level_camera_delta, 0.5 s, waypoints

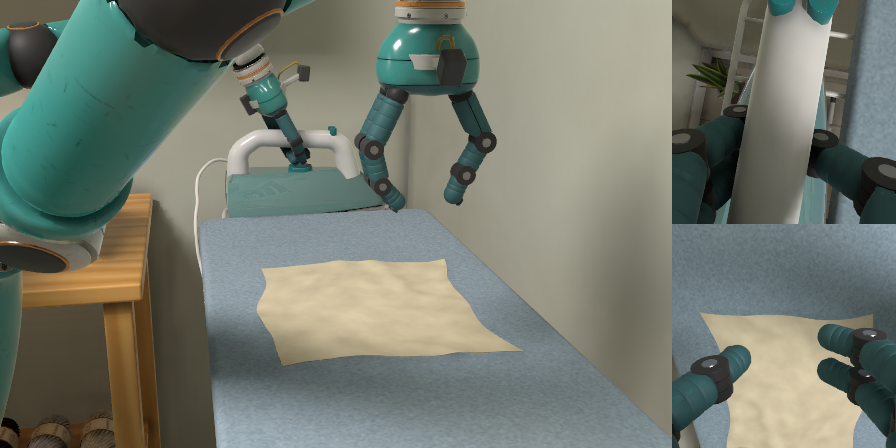R 80 182 690, 0 100 0, -98 0 -19, 40, tips 0 -29 145, 12 28 146, -12 28 146. L -61 284 1299, 44 89 15, 30 1 -95, 0, tips 0 6 144, 12 -5 145, -12 -2 143. Camera 1245, 0 30 95, 100 0 0

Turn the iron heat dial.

R500500500500500500501t500500500i500500500m500500500 L499505500500500501548t500524502i500476502m500458504
